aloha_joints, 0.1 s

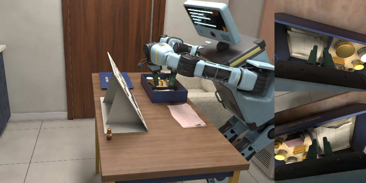R joints 133 39 -84 136 -88 91 -82, 381 -116 68, 21 7 -98, 0 100 7, 18. L joints 132 -12 -89 60 -71 101 74, 470 -116 69, -21 7 -98, -1 -100 -7, 18. Torso joints 324. Base. Camera 884 1372 589, -18 -92 -35, -98 18 4
[2.304, -0.212, -1.560, 1.046, -1.239, 1.759, 1.287, 0.16, 2.317, 0.675, -1.466, 2.374, -1.540, 1.583, -1.424, 0.16, 0.324, 0.000, 0.000, 0.000]

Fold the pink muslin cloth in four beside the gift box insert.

[2.342, -0.187, -1.553, 1.066, -1.203, 1.780, 1.289, 0.16, 2.350, 0.638, -1.434, 2.340, -1.485, 1.604, -1.417, 0.16, 0.327, 0.000, 0.000, 0.000]
